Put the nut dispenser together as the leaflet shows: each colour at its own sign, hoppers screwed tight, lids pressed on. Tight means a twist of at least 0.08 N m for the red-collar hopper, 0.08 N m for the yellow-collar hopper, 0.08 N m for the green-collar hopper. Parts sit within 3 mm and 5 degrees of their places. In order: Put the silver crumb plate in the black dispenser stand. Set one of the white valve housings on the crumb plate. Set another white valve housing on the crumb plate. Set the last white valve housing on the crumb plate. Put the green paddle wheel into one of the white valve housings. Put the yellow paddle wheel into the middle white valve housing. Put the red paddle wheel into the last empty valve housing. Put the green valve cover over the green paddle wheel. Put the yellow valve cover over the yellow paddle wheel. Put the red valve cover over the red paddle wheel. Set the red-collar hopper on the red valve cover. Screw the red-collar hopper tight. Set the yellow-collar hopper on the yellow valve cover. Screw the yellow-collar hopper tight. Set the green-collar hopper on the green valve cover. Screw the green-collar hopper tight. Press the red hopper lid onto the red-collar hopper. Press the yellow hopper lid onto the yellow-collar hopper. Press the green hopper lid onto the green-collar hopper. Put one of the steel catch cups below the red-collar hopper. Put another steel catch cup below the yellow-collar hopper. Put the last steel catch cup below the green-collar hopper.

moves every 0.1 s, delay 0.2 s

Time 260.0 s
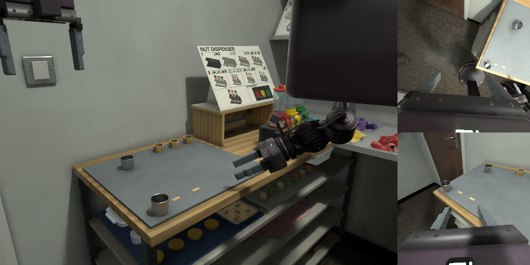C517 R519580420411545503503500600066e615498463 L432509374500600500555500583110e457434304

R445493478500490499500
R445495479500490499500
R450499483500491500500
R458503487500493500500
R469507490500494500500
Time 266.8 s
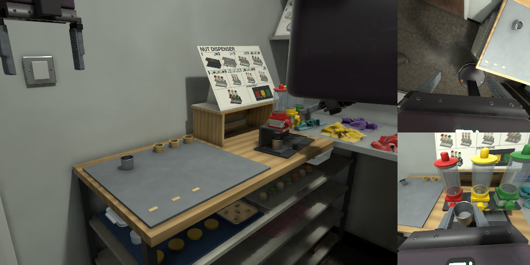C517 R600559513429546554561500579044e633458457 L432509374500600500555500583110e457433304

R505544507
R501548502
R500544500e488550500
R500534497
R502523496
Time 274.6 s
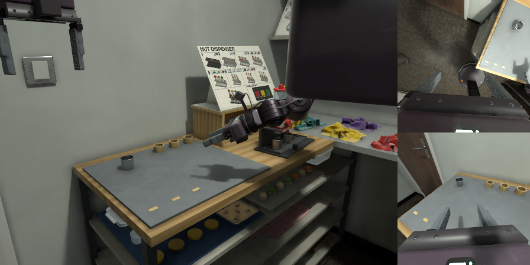C517 R500571458414546522525500597066e616490466 L432509374500600500555500583110e457433304

R440504507500493500500
R439504510500494500500
R439505512500494499500e449517499
R440505515500494499500e447513497
R443506518500494500500e446511493
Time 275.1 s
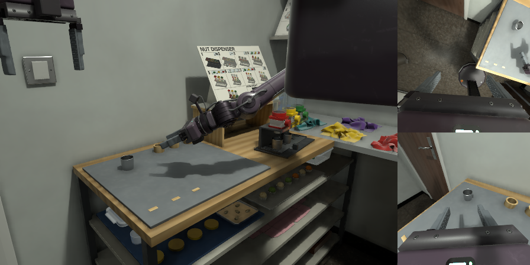C517 R465573462411545511512500599066e594503467 L432509374500600500555500583110e457433304

R452509517500495500500
R463510515500496500500
R476510510
R487508505500499500500
R496504502
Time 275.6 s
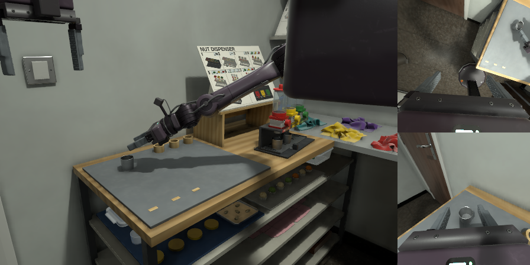C517 R437578470411545502503500600066e568509463 L432509374500600500555500583110e457433304

hold
hold
hold
hold
hold
R502500500
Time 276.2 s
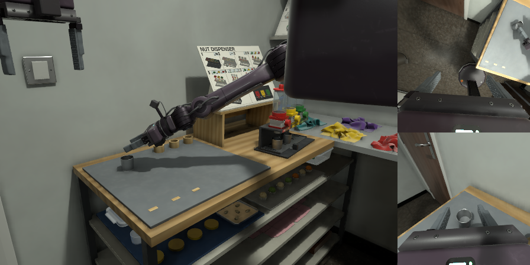C517 R435580471411545502502500600066e563510460 L432509374500600500555500583110e457433304

hold
hold
hold
R495508498
R490518497
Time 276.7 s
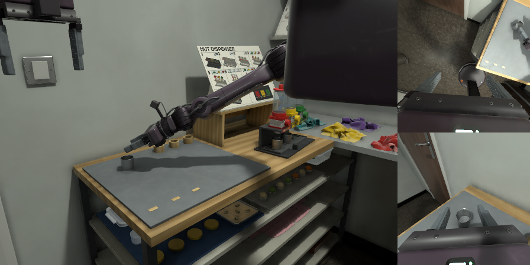C517 R435580471411545502502500600066e563510460 L432509374500600500555500583110e457433304

R492523496
R498522498
R502517498
R503510499
R502504500
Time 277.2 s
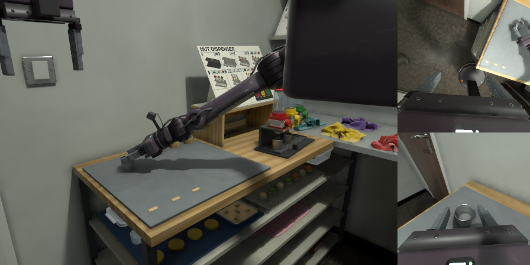C517 R432591471411546502502500600066e556515453 L432509373500600500555500583110e457433304

hold
hold
R501499499500500500474
hold
hold
hold
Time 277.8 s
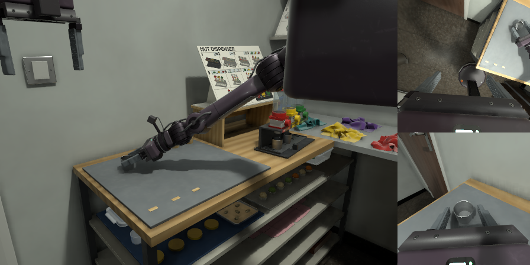C517 R432593471411545502502500600066e554517451 L432509374500600500555500583110e457433304

hold
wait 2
R502498499500500500494
hold
hold
R501499499
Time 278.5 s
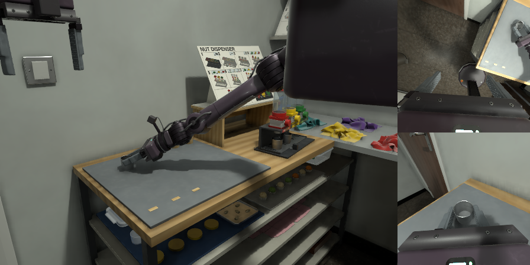C517 R432593471411545502502500600045e555517451 L432509373500600500555500583110e457433304

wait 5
R501498499
hold
hold
hold
R506488498
R513478495500501500500
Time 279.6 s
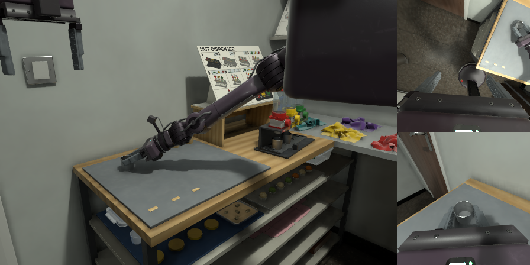C517 R432593471411546502502500600044e554517451 L432509373500600500555500583110e457433304

R529479491500503500500e535489523
R546485486500505500500e545491521
R557488486500506501500e553491517
R561488487500507501500e553489512
R563490487500507500500e551487508
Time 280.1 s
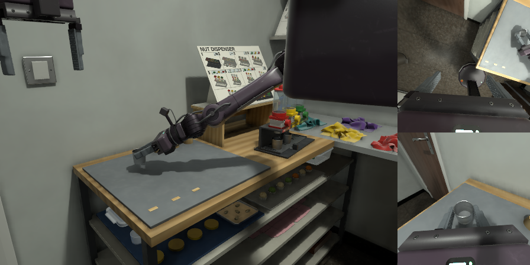C517 R447585467412546507508500600044e571512461 L432509374500600500555500583110e457433303

R562490488500507501500e547485504
R562492490500508501500e543483502
R562492493500508500500
R563492496500508500500
R563491499501508501500
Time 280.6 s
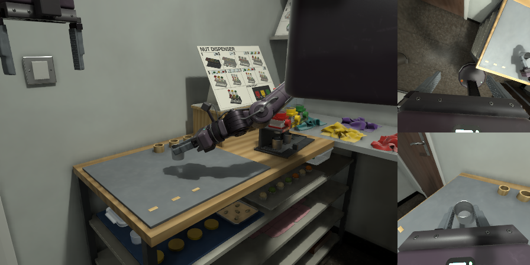C517 R482579461413546520522500597044e599504466 L432509374500600500555500583110e457433304

R563492503501508501500
R563492506500508501500
R562493509500509500500
R562493511501509500500
R562492514501508501500
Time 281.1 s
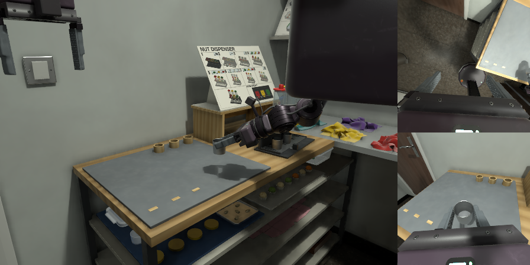C517 R516575463417546533537501593044e618490465 L432509374500600500555500583110e457433304

R561491517501508501500
R559491520501509500500
R557491523500509500500
R556491527500509500500
R555491530501508500500
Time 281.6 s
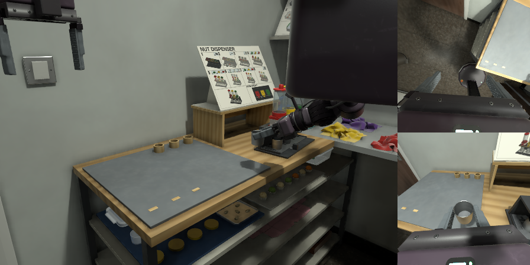C517 R549570473424546546552500586044e626474463 L432509374500600500555500583110e457433304

R554491533501508500500
R553491536500509500500e504484495
R552489537500509500500e505484494
R549487538501508500500
R548489540501508500500
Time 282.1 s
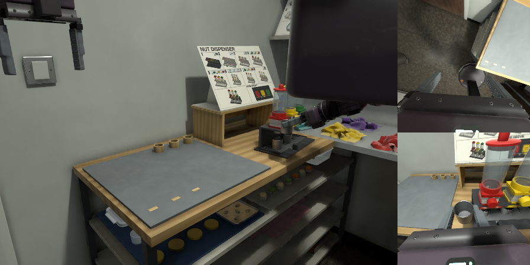C517 R579566493432546557565500576044e628462461 L432509374500600500555500583110e457433304

R547491542500508500500
R544492544500508500500
R541493544500508500500
R540493545501508500500
R538493544501507499500
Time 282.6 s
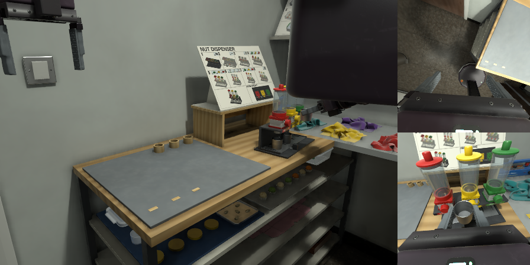C517 R604561517441546567575501566044e629458459 L432509374500600500555500583110e457433304

R530499536500506499500
R522508527500505500500
R512526515
R505542506
R501549501
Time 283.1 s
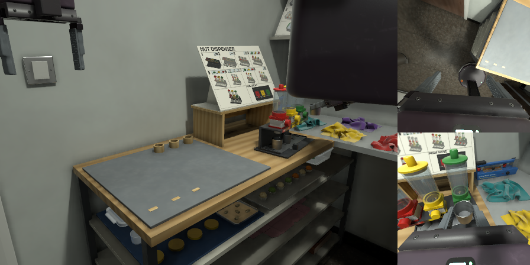C517 R620562537448546572581500558044e629465461 L432509374500600500555500583110e457433304

R500547499
R500537498
R500525497
R501515498500501500500
R501509498
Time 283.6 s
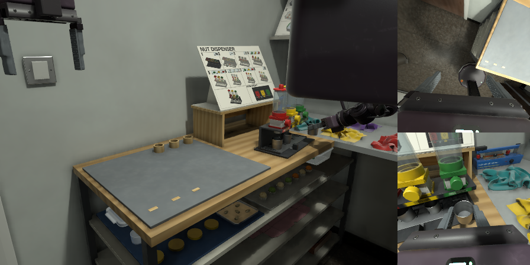C517 R620585539448545572581500558044e625492460 L432509374500600500555500583110e457433304

hold
R501500499
hold
hold
R500499498
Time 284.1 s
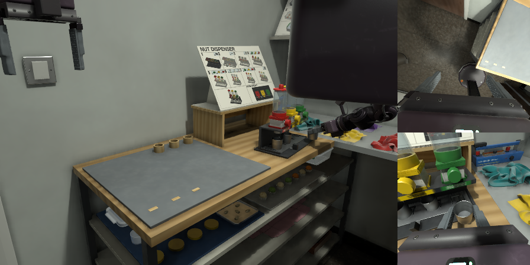C517 R621589539449546573582500557044e624498458 L432509374500600500555500583110e457433304

hold
R499499498
hold
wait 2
R493500505
R485501511
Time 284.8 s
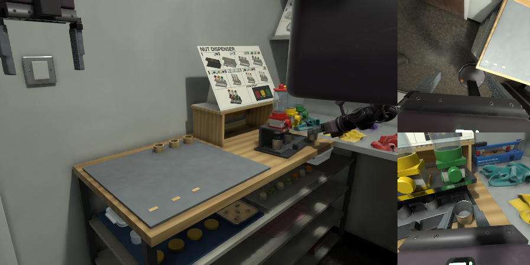C517 R620589539449546573582500557044e624498458 L432509374500600500555500583110e457433304

R480502516
R480501518
R480501517
R483501515
R487501511
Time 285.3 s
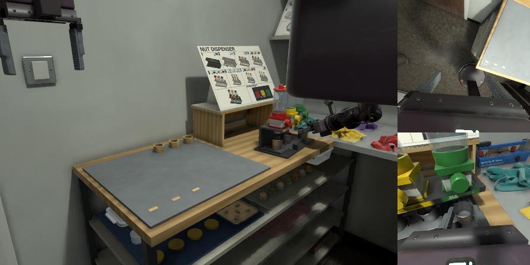C517 R611590547449545573582500557044e621500459 L432509374500600500555500583110e457433304

R491500506
R495500503
R497501501
hold
hold
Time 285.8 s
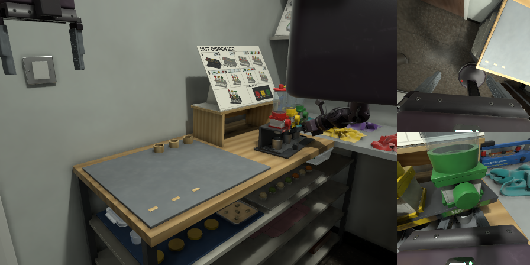C517 R606591552449546573582500557044e618502459 L432509374500600500555500583110e457433304

hold
R500498498501500500515
hold
hold
hold
hold
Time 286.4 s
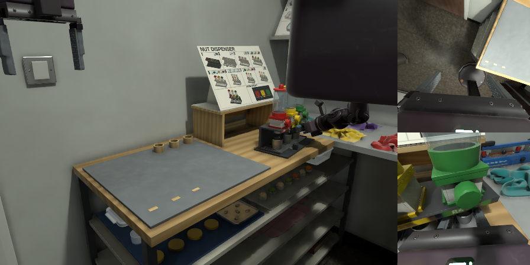C517 R605592552449545573582500557048e618503459 L432509374500600500555500583110e457433304

hold
R505498494
R513498487
R522496479e506491500
R530493473500500500500e509490499
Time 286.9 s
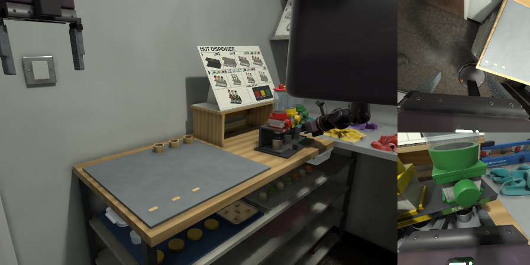C517 R607592550449545573582500557059e618503459 L432509374500600500555500583110e457433304

R531489473
R526486476500500500500
R518485482
R512487487
R507492492
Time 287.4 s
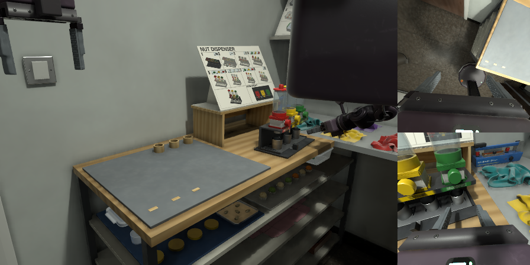C517 R622587538449546573582500557059e624496459 L432509374500600500555500583110e457434304

R503496496
hold
hold
hold
hold
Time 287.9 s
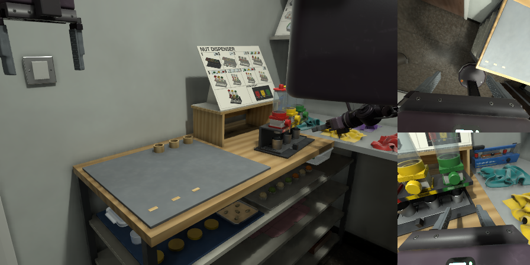C517 R624584535449546573582500557059e626493459 L432509374500600500555500583110e457434304

hold
hold
hold
hold
hold
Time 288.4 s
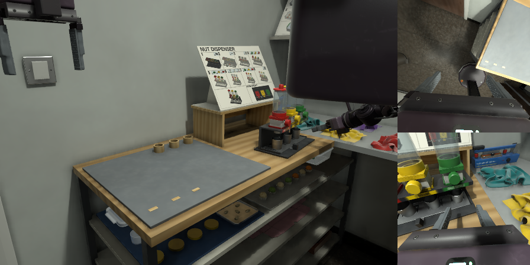C517 R624584535449545573582500557059e626493459 L432509374500600500555500583110e457434304

done
